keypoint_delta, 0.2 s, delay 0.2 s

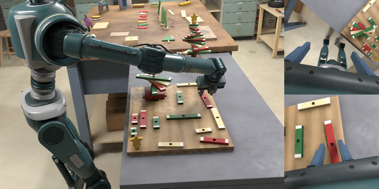R 242 646 1209, -6 82 57, 100 1 9, 36. L -125 278 1481, 0 100 0, 44 0 -90, 110. Base. Camera 708, -3 47 88, 100 7 0

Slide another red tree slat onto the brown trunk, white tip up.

R498514499502501500502501500 L500500500
